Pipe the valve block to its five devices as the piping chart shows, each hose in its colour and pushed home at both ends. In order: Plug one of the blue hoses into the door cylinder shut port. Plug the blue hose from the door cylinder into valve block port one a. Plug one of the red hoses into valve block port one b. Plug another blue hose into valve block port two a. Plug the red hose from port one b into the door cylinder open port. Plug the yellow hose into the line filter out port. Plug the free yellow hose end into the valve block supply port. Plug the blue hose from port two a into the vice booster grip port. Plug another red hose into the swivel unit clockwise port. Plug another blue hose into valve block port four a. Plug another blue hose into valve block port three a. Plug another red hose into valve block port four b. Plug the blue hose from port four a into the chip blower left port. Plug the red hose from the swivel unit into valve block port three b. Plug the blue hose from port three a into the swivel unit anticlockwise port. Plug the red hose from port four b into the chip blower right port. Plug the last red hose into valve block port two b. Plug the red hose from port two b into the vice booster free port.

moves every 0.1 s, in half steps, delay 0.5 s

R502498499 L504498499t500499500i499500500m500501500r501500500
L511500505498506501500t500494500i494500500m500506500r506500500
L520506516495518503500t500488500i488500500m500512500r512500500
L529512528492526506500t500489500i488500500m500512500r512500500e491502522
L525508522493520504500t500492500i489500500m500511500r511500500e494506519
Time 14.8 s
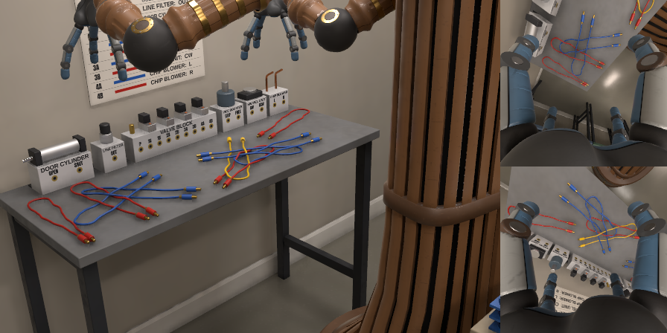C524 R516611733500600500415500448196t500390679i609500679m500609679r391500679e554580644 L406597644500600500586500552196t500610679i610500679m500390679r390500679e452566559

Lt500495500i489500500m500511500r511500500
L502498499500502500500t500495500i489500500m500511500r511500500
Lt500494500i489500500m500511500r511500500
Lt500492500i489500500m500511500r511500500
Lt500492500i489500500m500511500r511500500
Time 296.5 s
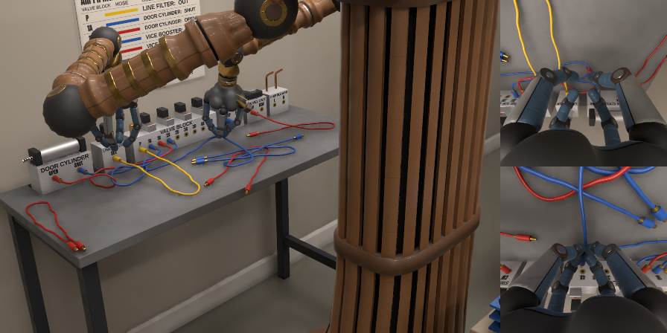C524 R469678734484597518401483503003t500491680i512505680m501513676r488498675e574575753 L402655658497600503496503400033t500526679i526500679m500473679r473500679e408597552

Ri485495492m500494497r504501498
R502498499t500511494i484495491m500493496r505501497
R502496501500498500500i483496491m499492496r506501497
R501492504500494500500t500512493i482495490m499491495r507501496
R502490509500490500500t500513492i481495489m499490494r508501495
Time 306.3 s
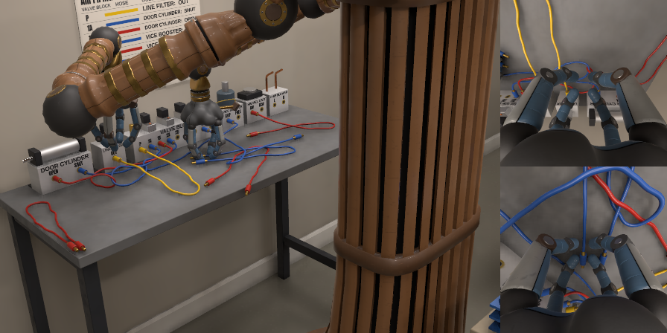C524 R458687710500600500449500414033t500474679i527500679m500526679r474500679e548577743 L402655658497600503496503400033t500526679i526500679m500473679r473500679e408597552

Rt500505500i495500500m500500499r500500499
Rt500505500i495500500m499500499
Rt500506500i495500500
Rt500505500i495500500
Rt500506500i494499500
Rt500507499i493499499
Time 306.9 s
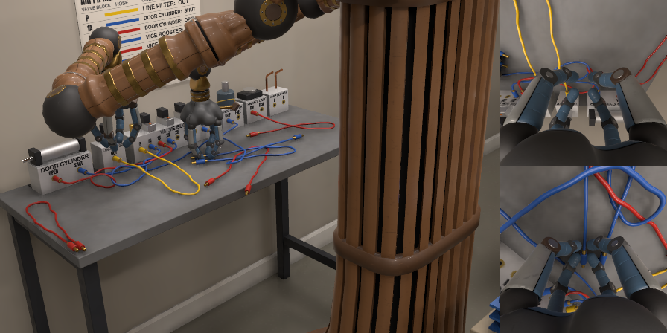C524 R457687710500600500449500414020t500482679i521500679m501521680r479499680e548576743 L402655658497600503496503400033t500526679i526500679m500473679r473500679e408597552

Rt500508499i497499499
Rt500510494i487499493m500490495r509500496
Rt500520487i471498482m500475486r524500487
Rt500528479i459497470m500463475r535500476
R502498499t500528480i459497470
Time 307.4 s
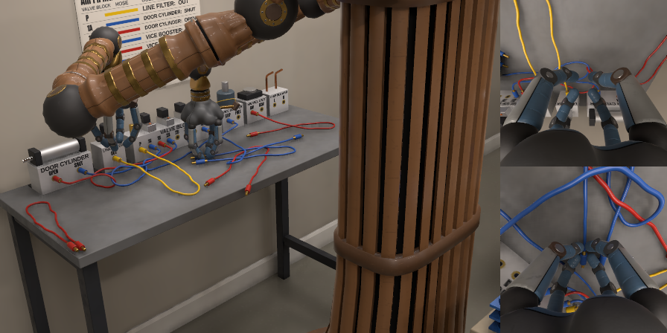C524 R458687710501600500449500414015t500488681i517501681m500522679r478500679e548576743 L402655658497600503496503400033t500526679i526500679m500473679r473500679e408597552

R502488499m497469478r528503480
R502476501t500525483i463497474m496477484r522502484
R502462501t500519488i471497482m496484491r515502491e499480504
R502454501t500514491i478497487m496491495r508502495e500472506
R502456501
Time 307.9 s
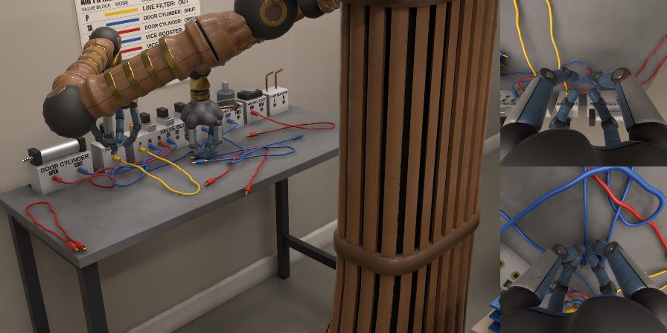C524 R458687710501600500449500414002t500492679i514503679m504513675r488497674e548576743 L402655658497600503496503400033t500526679i526500679m500473679r473500679e408597552

R504468499i477497487r509502495
R502482501
R502494501
hold
hold
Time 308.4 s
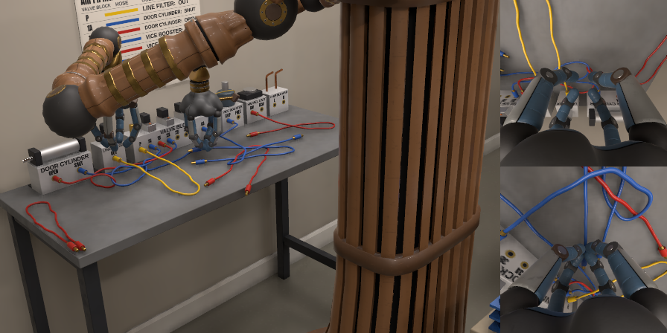C524 R458679710500600500449500414000t500491679i515503680m504511674r488498674e549572745 L402655658497600503496503400033t500526679i526500679m500473679r473500679e408597552

hold
hold
R504498499
hold
hold
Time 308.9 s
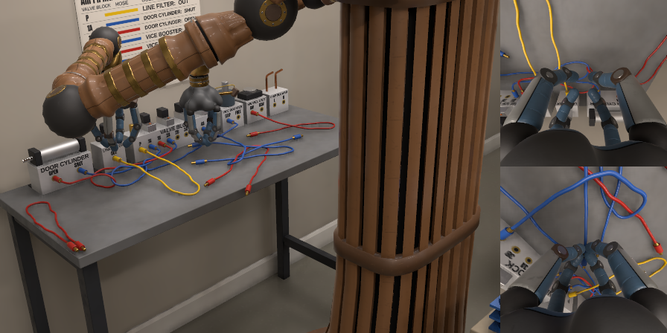C524 R458676710500600500449500414000t500491679i515503680m504511674r488498674e550570745 L402655658497600503496503400033t500526679i526500679m500473679r473500679e408597552

R504498501499502502500
R506498502498510506500
R507498504498522512500
R508498507499534518500
R512496508498542520500e545514516
R514496508500548521500t500517489i473497484m496487492r513502492e544514513
R512496508501552519500t500520487i470497480m496484489r517502489e541520510
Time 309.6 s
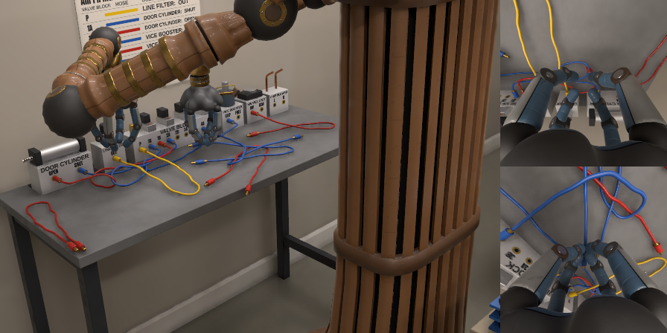C524 R458676710499600500448499415000t500491679i515503680m504511674r488498674e550570746 L402655658497600503496503400033t500526679i526500679m500473679r473500679e408597552

R512498508502552515500t500523485i466497477m496480486r520502487
R510498507503552511500t500525483i463497474m496477484r523502484
R510500509503554505500t500527480i460497470m496474480r526502481
R507502511502552501500t500528479i458497468m496472478r527502479e488522490
R498506520499548496500e478516489
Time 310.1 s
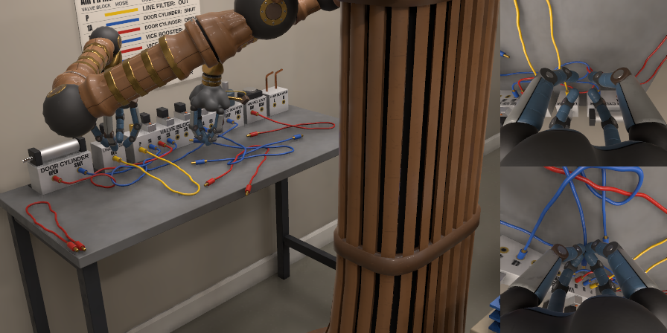C524 R460675713483598503421488440000t500492679i515503680m504511674r488498674e562573750 L402655658497600503496503400033t500526679i526500679m500473679r473500679e408597552

R486510531495540494500e472514488
R474512538492526491500
R467510540490514491500t500526481i461497471m496475481r524502482
R473508536492506493500t500506497i490497495m496501501r498502502
R482504524495500494500t500511493i482497490m496494497r506502497
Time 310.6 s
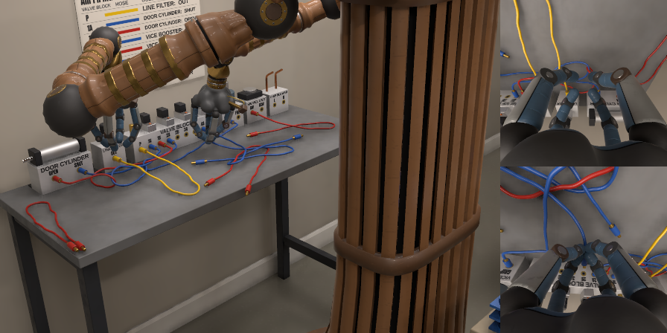C524 R461676716481597514403483484000t500492679i515503679m504511674r489498674e566579750 L402655658497600503496503400033t500526679i526500679m500473679r473500679e408597552

R492502512499500498500t500514491i478497487m496490494r509501495
hold
R502498499
hold
hold
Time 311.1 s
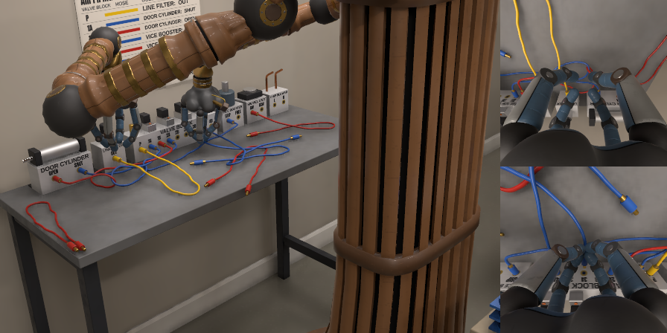C524 R454679726492599509400491503000t500492679i515503680m504511675r488499675e559582746 L401655658497600503496503400033t500526679i526500679m500473679r473500679e408597552

hold
R499492502
R496486505
R493486508
R493492508
R496498507
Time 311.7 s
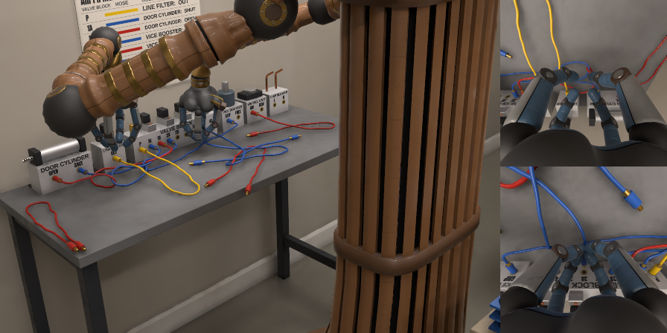C524 R453679727492599509400492503000t500492679i515503680m504511675r488498674e557582746 L402655658497600503496503400033t500526679i526500679m500473679r473500679e408597552

R498502508
R498504508
R496504507
R496504505
R496502505e493500496
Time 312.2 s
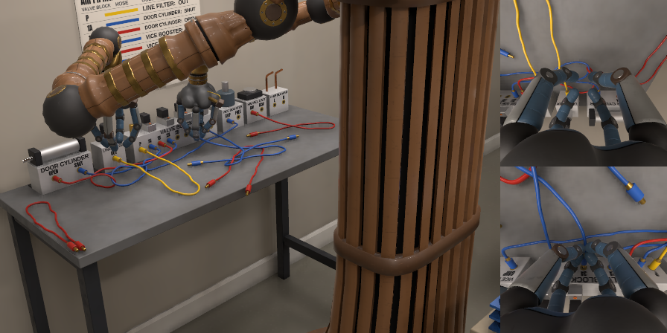C524 R451677728492599509400492503000t500492679i515503680m504511675r488498674e556581745 L402655658497600503496503400033t500526679i526500679m500473679r473500679e408597552

R497500503e489494497
R497498503e493500496
R497498503e491502495
R499496504t500512493i482497489m496493496r507502496
R499496502t500508496i488497494m496499500r501502500
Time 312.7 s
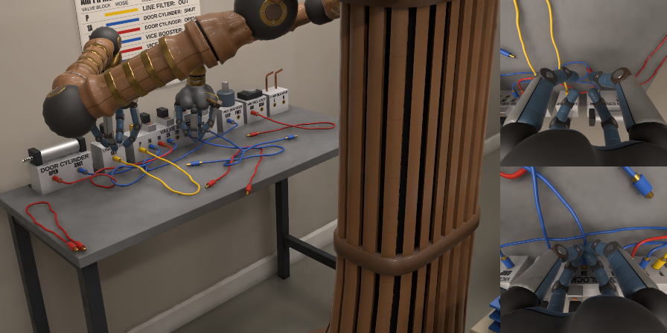C524 R450679730492599509400492503000t500492679i515503680m504511675r488498674e555582745 L402655658497600503496503400033t500526679i526500679m500473679r473500679e408597552

Rt500506497i489497495m496500501r499502501
hold
Rt500507496r501502500
hold
Rt500508496i488498494m496499499
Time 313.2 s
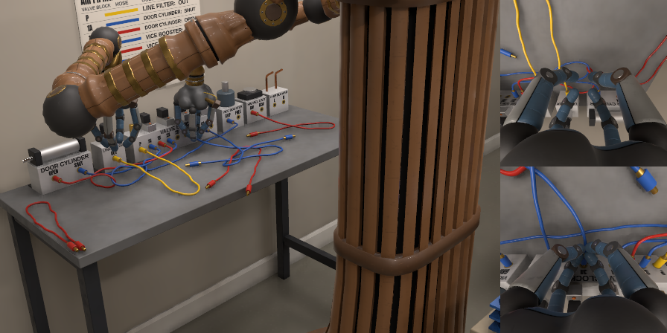C524 R449679731492599509400492503000t500492680i515503680m504512675r488498675e553581744 L402655658497600503496503400033t500526679i526500679m500473679r473500679e408597552

Rt500509495i487498493m496498499r503502499
Ri486498492m496496498r504502498
R502498501501500502500t500510494i484498491m496495497r505502497
R505500504510500509500t500511494i483497491m496494497r506502497
R507502504516500515500t500510494i485497492m496495497r505502498
R503500505513500512500t500507496i489497495m496499500r501502500
R498498506507500506500i488497494m495499499
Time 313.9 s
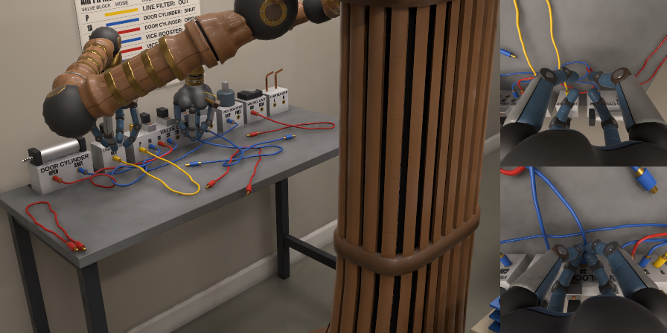C524 R449679731492599509400492503001t500491680i515503680m504512676r487498675e553581744 L402655658497600503496503400033t500526679i526500679m500473679r473500679e408597552

R496498507
R495498509t500509496m495497499r502502499
R495496511t500510495i486498493m495496499r504502499
R494496513t500511494i485498492m495495498r505503498
R493496515t500512493i483498491m495494497r506503497
